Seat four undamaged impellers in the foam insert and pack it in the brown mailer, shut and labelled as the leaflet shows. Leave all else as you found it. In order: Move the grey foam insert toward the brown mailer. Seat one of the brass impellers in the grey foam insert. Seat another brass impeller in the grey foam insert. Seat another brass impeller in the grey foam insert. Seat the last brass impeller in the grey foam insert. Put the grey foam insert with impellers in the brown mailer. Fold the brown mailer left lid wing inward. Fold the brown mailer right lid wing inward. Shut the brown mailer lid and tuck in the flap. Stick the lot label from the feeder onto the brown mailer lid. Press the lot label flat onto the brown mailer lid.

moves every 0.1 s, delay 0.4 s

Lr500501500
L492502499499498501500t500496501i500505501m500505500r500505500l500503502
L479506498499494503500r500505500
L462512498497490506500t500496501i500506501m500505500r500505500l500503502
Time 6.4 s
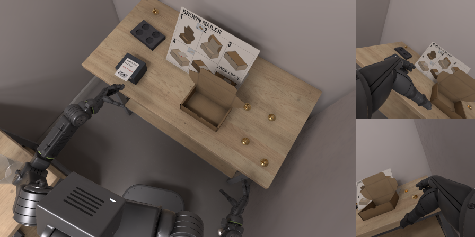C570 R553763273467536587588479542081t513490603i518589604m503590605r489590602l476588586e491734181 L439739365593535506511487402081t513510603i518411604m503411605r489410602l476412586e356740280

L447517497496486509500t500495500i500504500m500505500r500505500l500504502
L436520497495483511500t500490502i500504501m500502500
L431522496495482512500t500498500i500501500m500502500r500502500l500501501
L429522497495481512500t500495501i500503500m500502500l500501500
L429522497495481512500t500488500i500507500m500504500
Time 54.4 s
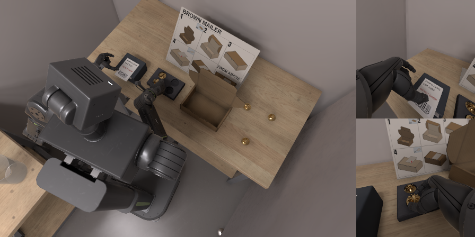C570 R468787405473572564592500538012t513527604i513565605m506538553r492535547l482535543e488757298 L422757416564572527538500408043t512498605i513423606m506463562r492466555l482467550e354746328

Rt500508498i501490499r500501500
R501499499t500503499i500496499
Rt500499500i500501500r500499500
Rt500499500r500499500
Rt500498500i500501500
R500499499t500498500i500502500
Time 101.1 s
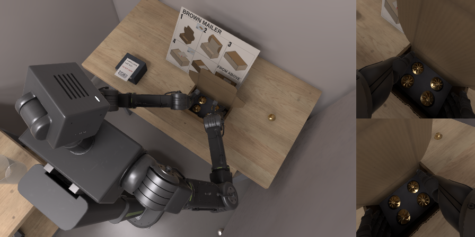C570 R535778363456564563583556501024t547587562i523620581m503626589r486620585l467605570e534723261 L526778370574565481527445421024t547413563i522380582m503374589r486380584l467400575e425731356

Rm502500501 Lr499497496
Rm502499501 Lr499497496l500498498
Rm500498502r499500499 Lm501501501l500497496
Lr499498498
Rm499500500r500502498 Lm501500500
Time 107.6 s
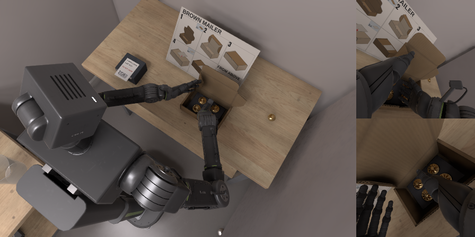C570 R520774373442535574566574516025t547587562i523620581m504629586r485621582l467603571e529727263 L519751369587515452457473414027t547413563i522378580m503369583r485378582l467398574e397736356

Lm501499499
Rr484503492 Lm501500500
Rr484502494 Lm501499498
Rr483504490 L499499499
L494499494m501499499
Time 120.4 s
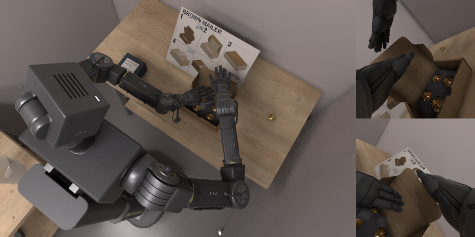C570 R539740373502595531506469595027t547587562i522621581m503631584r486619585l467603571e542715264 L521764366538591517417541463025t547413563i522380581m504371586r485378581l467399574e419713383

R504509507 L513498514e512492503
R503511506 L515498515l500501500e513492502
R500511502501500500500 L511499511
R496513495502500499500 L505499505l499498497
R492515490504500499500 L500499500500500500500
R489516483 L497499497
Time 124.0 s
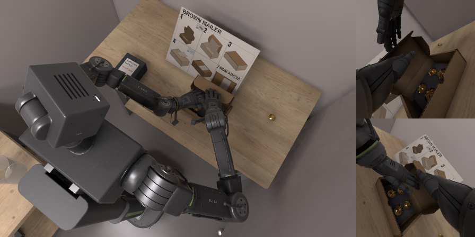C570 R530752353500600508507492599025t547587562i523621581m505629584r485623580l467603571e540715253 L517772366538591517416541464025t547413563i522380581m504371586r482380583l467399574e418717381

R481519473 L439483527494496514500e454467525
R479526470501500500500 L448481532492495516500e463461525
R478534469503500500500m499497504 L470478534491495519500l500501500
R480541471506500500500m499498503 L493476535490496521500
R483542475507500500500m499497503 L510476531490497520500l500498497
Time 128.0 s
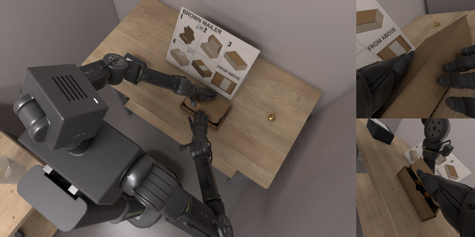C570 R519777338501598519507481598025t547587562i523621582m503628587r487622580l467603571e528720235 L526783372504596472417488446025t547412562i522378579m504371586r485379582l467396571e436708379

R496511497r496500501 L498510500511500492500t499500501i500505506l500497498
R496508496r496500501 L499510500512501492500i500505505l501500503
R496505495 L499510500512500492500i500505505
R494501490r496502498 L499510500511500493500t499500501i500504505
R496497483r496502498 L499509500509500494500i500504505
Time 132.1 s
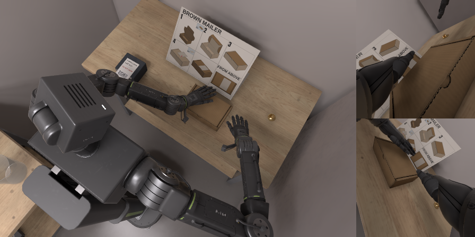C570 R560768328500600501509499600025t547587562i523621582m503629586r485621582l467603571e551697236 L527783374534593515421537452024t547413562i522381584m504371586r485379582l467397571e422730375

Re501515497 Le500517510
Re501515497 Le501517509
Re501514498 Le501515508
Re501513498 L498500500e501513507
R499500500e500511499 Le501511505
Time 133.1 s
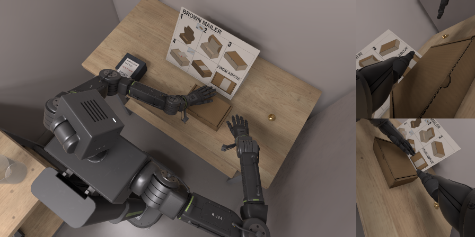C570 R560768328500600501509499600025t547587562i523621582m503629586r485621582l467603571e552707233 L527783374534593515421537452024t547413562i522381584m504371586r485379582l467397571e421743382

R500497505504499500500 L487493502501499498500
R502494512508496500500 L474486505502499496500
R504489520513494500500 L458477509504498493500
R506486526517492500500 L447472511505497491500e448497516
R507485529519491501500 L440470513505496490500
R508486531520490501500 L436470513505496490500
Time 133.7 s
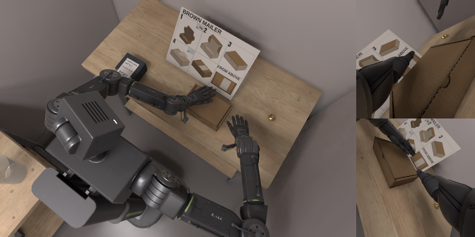C570 R560768328499600501508499600025t547587562i523621582m503629586r485621582l467603571e552708232 L526782374534593515421537452024t547413562i522381584m504371586r485379582l467397571e421745383

R510486532521490501500 L434472513506496490500
R510488532521490500500 L432474513506496489500e429487502
R510493532521491500500 L431477514507496489500e426483498
R509499530520491500500 L430479514507496489500e425478493
R506508522515494500500 L429482514506495489500e425473488
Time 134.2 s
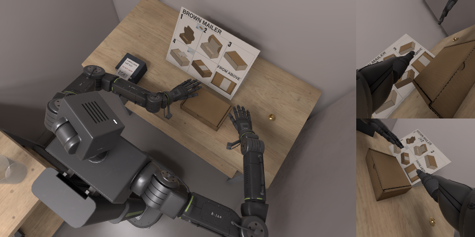C570 R563763339497598522498478598025t547587562i523621582m503629586r485621582l467603571e552713235 L507772378544587522428549451024t547413562i522381584m504371586r485379582l467397571e401744388

R503515512 L429485514506495489500e426467484
R500514505505499500500 L428488514507495488500e429461480
R499509501 L428490514507496488500
L428492514507496488500
L428494514507496489500
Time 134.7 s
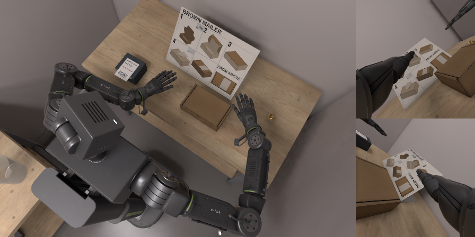C570 R567761352492588546486453587025t547587562i523621582m503629586r485621582l467603571e551726242 L481763384555578532439563452024t547413562i522381584m504371586r485379582l467397571e372737388

L429496514507496489500
L429498514507496489500
L429499514507496488500
L429500513506496488500
L431503512506497489500
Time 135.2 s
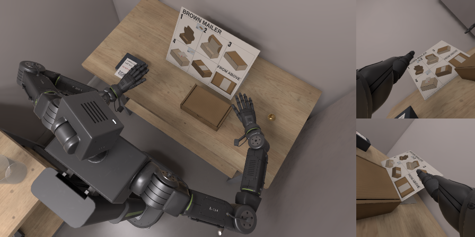C570 R567765353491586550485449585025t547587562i523621582m503629586r485621582l467603571e550730244 L453758391564565542453576454024t547413562i522381584m504371586r485379582l467397571e346720379

L436508511506497490500
L454515508505498493500
L472520505
L487517502501499498500
L495511500
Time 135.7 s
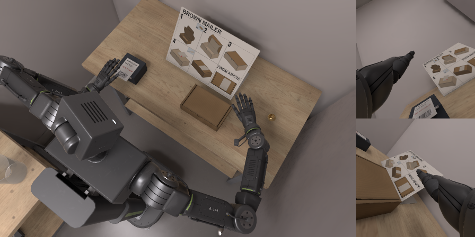C570 R567765353491586550485450585025t547587562i523621582m503629586r485621582l467603571e550730244 L426757397570550551469586459024t547413562i522381584m504371586r485379582l467397571e337702374

hold
hold
hold
hold
hold
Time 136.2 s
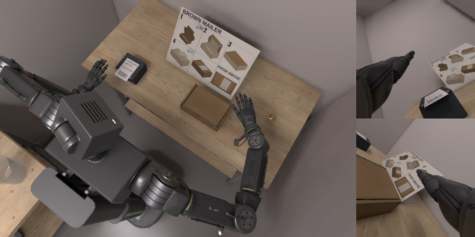C570 R567765353491586550485450585025t547587562i523621582m503629586r485621582l467603571e550730244 L415763400572543554475589462024t547413562i522381584m504371586r485379582l467397571e336703373

hold
hold
L500500499
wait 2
Lt503502501i500499499
L500499499t516516510i500506506m500505505r501506506l500501501
Lt518540525i499517514m501518513r502542520l501515511
Lt499563537i498525518m501527517r505577503l509550513
Lt463575533m501531513r506574469l515566487
Lt454559517i499514507m501522506r505542459l511549468
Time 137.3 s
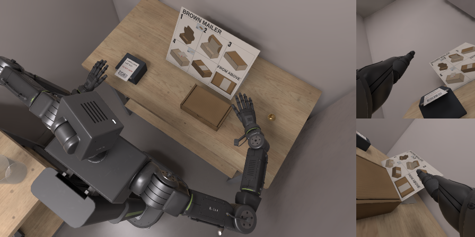C570 R567765353491586550485450585025t547587562i523621582m503629586r485621582l467603571e550730244 L415763400572543554475589462025t549414563i522381584m504371586r485379582l467397572e337704373

Lt466535503l510518468
Lt485517497l504502488
Lt492507498r500500495l502500495
Rt500499501i499497503m500499501 Lt494502499r500500496l501500497
Rt501493506i494480517m500481514r500493507l500498501
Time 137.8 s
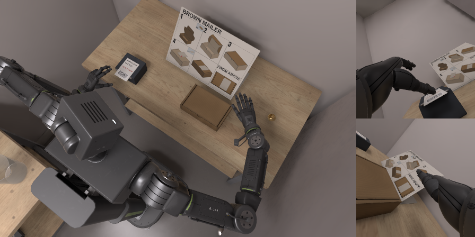C570 R567765353491586550485450585025t547587562i523621582m503629586r485621582l467603571e550730244 L415763400572543554475589462079t526500606i520409604m505409605r492466563l480467559e337704373

Rt498482510i491454525m499441518r502460519l501485511 Lt498500500l500500499
Rt489471510i494433519m501417491r505424503l508449512
Rt478464502i498442506m502435465r506426469l513434487
Rt477469495m504469461r504457456l512451469
Rt484480496l508482469
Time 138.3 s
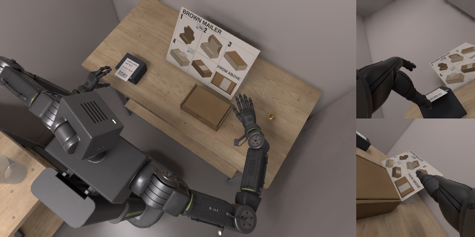C570 R567765353491586550485450585017t547583567i519608593m503616596r485616587l467601573e550730244 L415763400572543554475589462081t513510603i520411604m505411605r492467556l483467550e337704373

Rt491489497i500497499
Rt496497498i500497499m500500498r500500497l501500495
Rt499499499l500500498 L501504500t500495501i500505501m500506500
Rt499499499 L503513501t500489501i500511501m500512500
Rl500500499 L506524503t500489501i500511500m500513500
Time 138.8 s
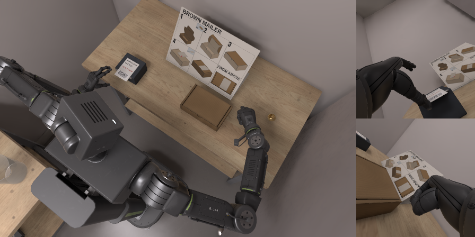C570 R567765353491586550485450585000t522540570i514544606m505537564r491534558l481533554e550730244 L415763400572543554475589462081t513510603i520411604m505411605r492467556l482467550e337704373

L509534505t500488500i500508499m500513500
Rt499500499 L513535508t500489500i500508499m500512500
L516530511t500488500i500512500m500512500
L517520513t500488500i500512500m500512500
L517511514t500489500i500512500m500505500
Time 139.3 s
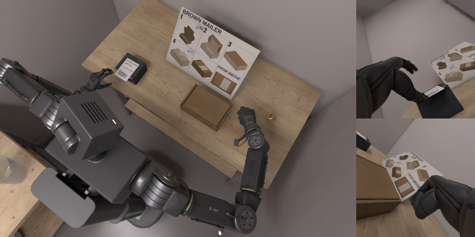C570 R567765353491586550485450585000t519537568i515540604m505537563r491534556l481533550e550730244 L416768401572543554475589462063t513499605i520424606m505423605r492467556l482467550e337707374

L516505514t500495500i500505500m500505500
L513502512t500497500i500504500
L510501509m500501500
Lt500493498i500505499m500503499r500499498l500500499
Lt500498500i500501500m500501500r500499500l499500500
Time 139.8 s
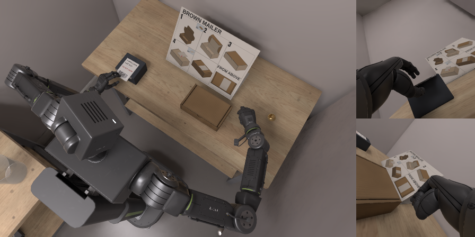C570 R567765353491586550485450585000t518537567i515539604m505537563r491534556l481533550e550730244 L422777405572543554475589462030t513482605i520440605m505439605r492467556l482467550e341719375

L500499500l500500501
Ll500500501
Li500499500
hold
R499500500499500500500 Lt500494500i500505500m500505500
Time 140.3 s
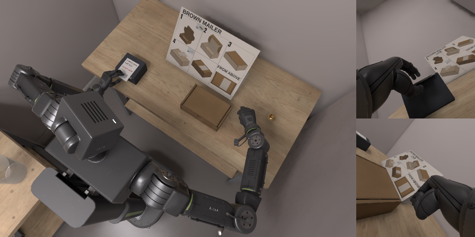C570 R567765353491586550485450585000t518537567i515539604m505537563r491534556l481533550e550730244 L426778408572543554475589462022t513478604i520444605m505443605r492466555l482467550e343721375

R498500500 Li500505500
R497500501497500499500 Lt500494500i500505500m500505500
R496500502497500499500 Lt500495500i500505500m500505500
R496500503496500499500 Lt500495500i500505500m500505500
R495500504496500499500 Lt500495500i500505500m500505500
R495500504495500499500 Lt500495500i500506500m500505500
R495500504495500499500 Lt500495500i500506500m500505500
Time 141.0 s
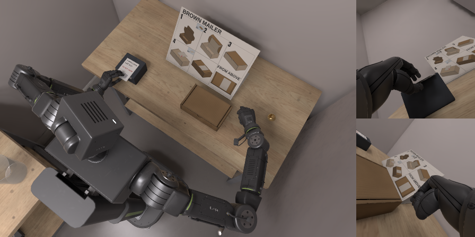C570 R566765354492587548485451586000t518537567i515539604m505537563r491534556l481533550e550730244 L426778408572543554475589462012t513473605i520448605m505448605r492466556l482467550e343721375

R495500504495500499500 Lt500498499i500502499m500501499
R495501504495500499500 Lt501493497i499503498m500503498r500500499l501500499
R495501504495500499500 Lt501487494i498504497m499506496r500500497l501500498
R494501504495500499500 Lt502486494i498506497m499507496
R494500504496500499500 L499497498i498507497l501500498
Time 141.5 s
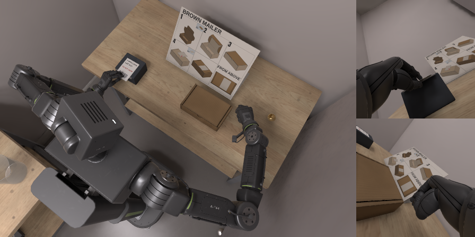C570 R565766355493590542485457589000t518537567i515539604m505537563r491534556l481533550e551728246 L425778408572543554475589462000t513467605i521455606m506454606r492466556l482467550e343721375

R494500504496500499500 L498491497m499508496r500500498l500500498
R494500504496500499500 L497481496t502489496r500500498l500500498
R494500504495500499500 L495469494m500507497r500500498l500500498
R494500503495500499500 L495456492
R495500503495500499500 L498445492t501489496r500500498l500500498
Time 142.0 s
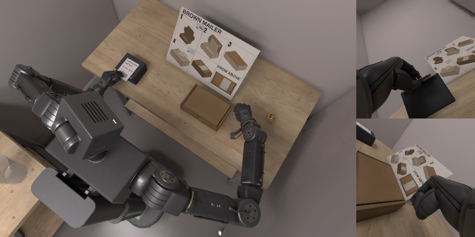C570 R563766357494593536484463592000t518537567i515539604m505537563r491534556l481533550e553727249 L426777409572543554475589462000t512464603i520455605m505453605r492466553l483467548e343721375

R496501504496500499500 L511444490
R497501504496500499500 L528451485
R497500503 L545463479500501498500r500499498l500499499
L557475475
L564484473e524547514
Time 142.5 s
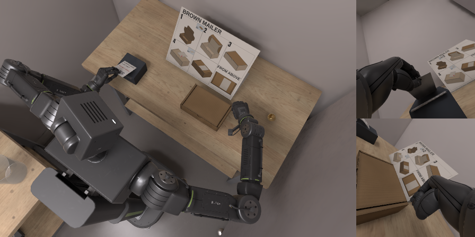C570 R561767359495595530483469594000t518537567i515539604m505537563r491534556l481533550e553727252 L424763406572544554475589462000t513464604i519456605m505455604r492466550l482467545e339711375

Re502497501 L567489472500501498500
L569492471r499499499l500499499
L570494471499502499500
L570495470499502499500
L569496470e563558506
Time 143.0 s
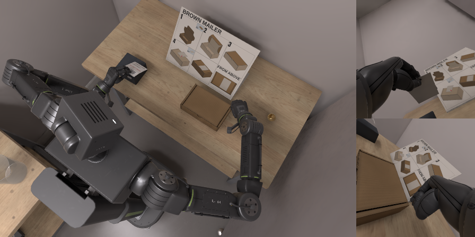C570 R560767360495596527483472595000t518537567i515539604m505537563r491534556l481533550e554727253 L443751399572543554476589461000t513464604i519455605m505455604r492465548l482466544e341713377

L569498470499501499500e569553502
L569499470499501499500e571552494
L570501471499501499500e571549484
L570502471e571543480
L569503471499501499500e572534479
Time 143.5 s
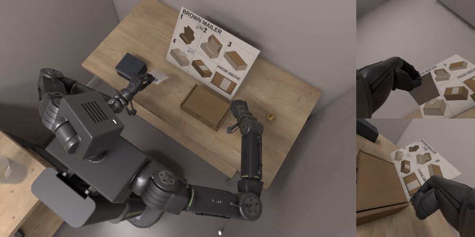C570 R560767360495596527483472595000t518537567i515539604m505537563r491534556l481533550e554726253 L471749387574542553477589461000t513464604i519455605m505455604r491464547l482465543e360738381

L569504471e573526479
L569506471499501499500e572519478
L569507471499501499500e570513476
L567509471499502499500e567508474
L564512472e563504472
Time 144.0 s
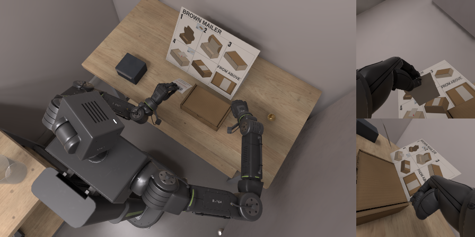C570 R560767360495596527483472595000t518537567i515539604m505537563r491534556l481533550e554726253 L498750376575542552478589460000t513464604i519455605m505455604r491464547l482465543e388756376

L553519476499501499500e552501474
L536527482
L519532487
L505534489
L497532490
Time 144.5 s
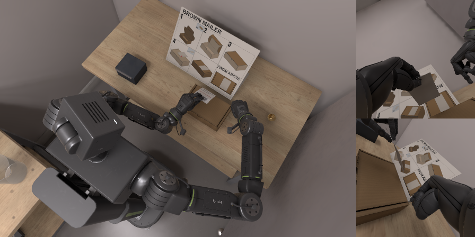C570 R561767360495596527483472595000t518537567i515539604m505537563r491534556l481533550e554726253 L525753365576541550479589459000t513464604i519455605m505455604r491464547l482465543e415762366

L494529491t500490496
L494525492
L495520494
L496514495
L497509497
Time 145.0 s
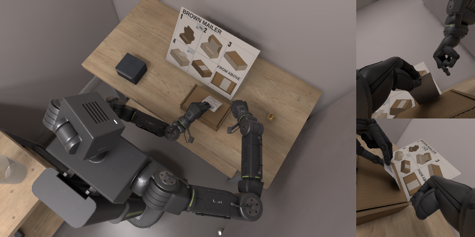C570 R560767360495596527483472595000t518537567i515539604m505537563r491534556l481533550e554726253 L531766360576541550479589459000t513464604i519455605m505455604r491464547l482465543e423763359

hold
hold
hold
hold
L498499500
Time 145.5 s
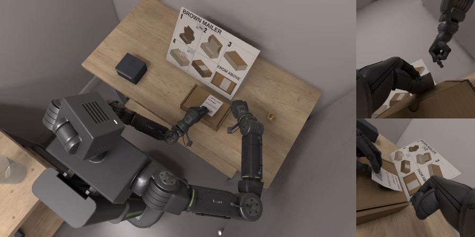C570 R560767360495596528483472595000t518537567i515539604m505537563r491534556l481533550e554726253 L530772358576541550479589459000t512464604i519456605m505455604r491464547l482465543e422764356

R497500500
R492501505 L499499501
R485503510 L500499502500499499500
R477504518
R471506523
R467507527
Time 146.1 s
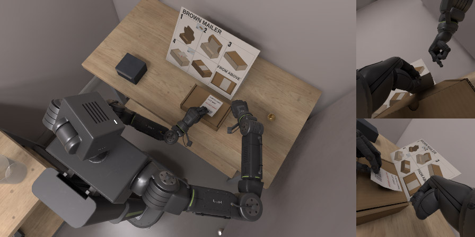C570 R560767360495596528483472595000t518537567i515539604m505537563r491534556l481533550e554726253 L530773358576541550479589459000t512464604i519456605m505455604r491464547l482465543e422765356

R465508528
R466509527
R470511524
R478512517
R487513509
